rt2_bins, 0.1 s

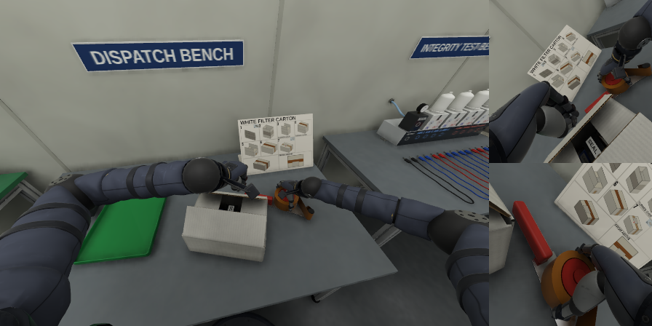R 609 -120 794, 0 0 -100, 92 40 0, 96, tips 16 -7 123, 21 110 120, 4 109 124, -13 107 121, -28 105 102. L 476 66 1005, 16 -5 -98, -94 31 -17, 0, tips 14 -43 122, 22 -51 126, 4 -50 125, -12 -50 122, -28 -53 109. Base. Head 7 41. Camera 134 10 1413, 75 9 -66, 12 -99 0

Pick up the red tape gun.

0 127 127 145 128 128 128 24 128 128 128 128 128 128 128 128 128 128 128 128 128 128 128 133 118 132 126 126 130 186 128 142 130 129 112 130 127 113 130 127 113 131 126 116 130 128 128 128 128 128
